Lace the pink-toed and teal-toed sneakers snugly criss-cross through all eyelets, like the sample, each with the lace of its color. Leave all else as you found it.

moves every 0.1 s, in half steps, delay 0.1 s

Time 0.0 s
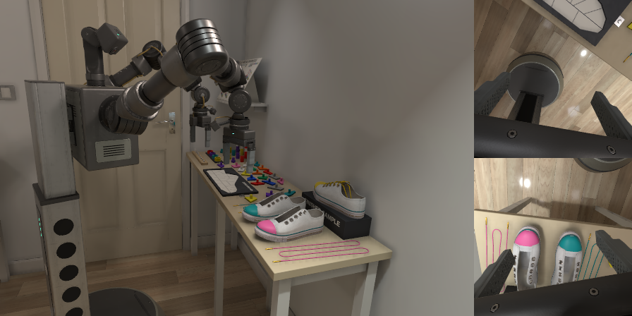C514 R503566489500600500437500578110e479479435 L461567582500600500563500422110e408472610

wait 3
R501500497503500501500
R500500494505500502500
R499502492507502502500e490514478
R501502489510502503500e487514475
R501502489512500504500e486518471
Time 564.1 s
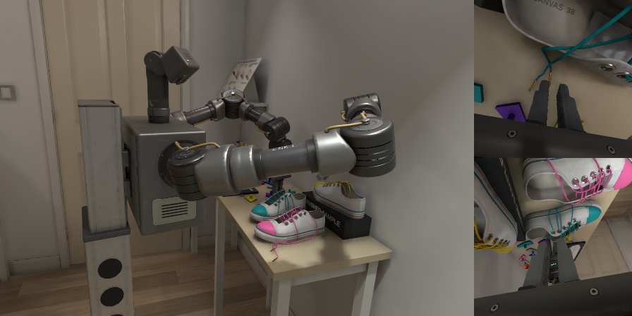C514 R573572489469581550415500448012e567526398 L547614548500600500421500439013e497521577

L482546527500474500500
L482552529500476500500
L491540518500486500500
L496524506
L497512499
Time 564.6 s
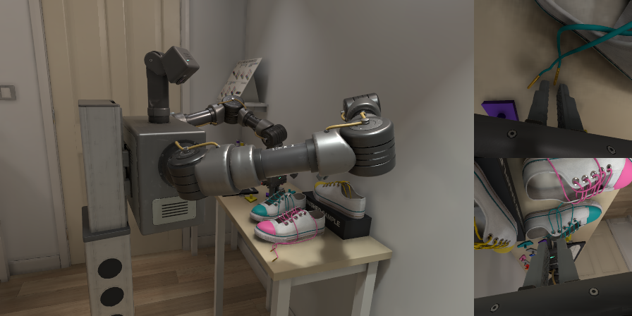C514 R573572489469581550415500448012e567526398 L544623553500600500430500429013e497527582

L499504498
L500504500
L500504500500500500488
hold
hold
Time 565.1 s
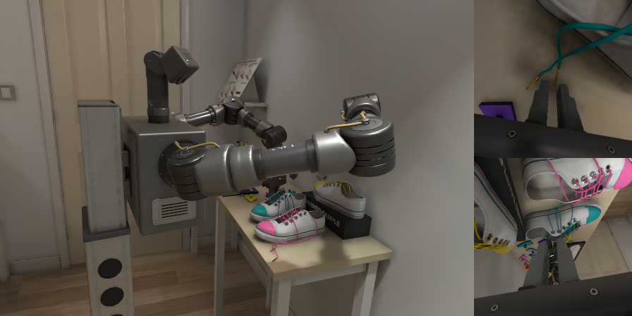C514 R573572489469581550415500448012e567526398 L544623553500600500430500428012e497528583

hold
hold
L501498502
L501490502e499488496
Le499488496
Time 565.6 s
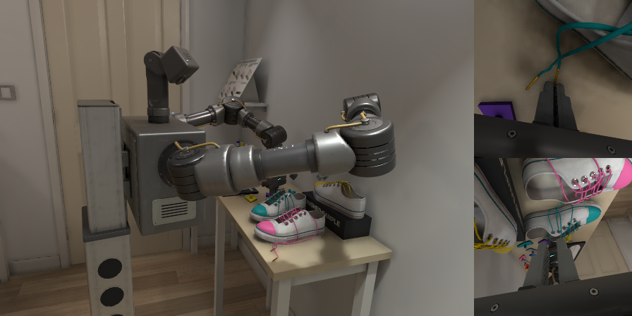C514 R573572489469581550415500448012e567526398 L544623553500600500430500428003e497528583

hold
hold
hold
L500500500
L494494506506502506500
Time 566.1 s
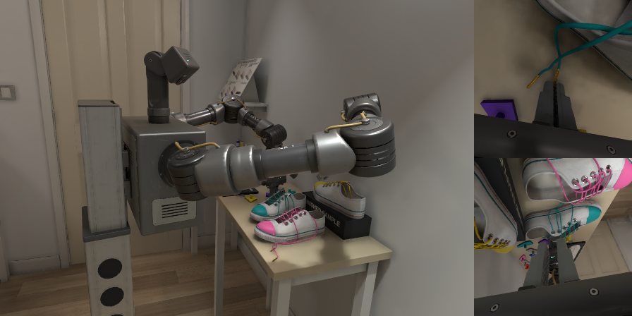C514 R573572489469581550415500448012e567526398 L544622553500600500430500429003e497526582

L482482517518506517500
L473472526531510528500
L464464531537514534500e536464401
L465466533534510533500e528464404
L472468529525506523500e516468429
